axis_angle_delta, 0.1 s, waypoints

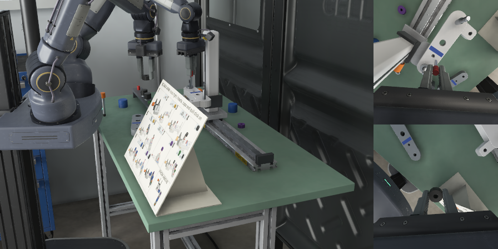R 354 1 262, 0 0 -100, 94 -34 0, 28. L 515 134 238, 0 1 -100, -66 -75 -1, 12. Base. Camera 471 -1604 664, 1 94 -34, 100 -2 -2

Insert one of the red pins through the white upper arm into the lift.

right position: -0.1 0.1 0.0; rotation: -0.68 0.03 -0.73 1.0; gripper: 1.7
left position: 1.0 0.2 -0.8; rotation: -0.25 -0.37 0.89 0.6; gripper: 0.7
base: 0.1 -0.1 0.0
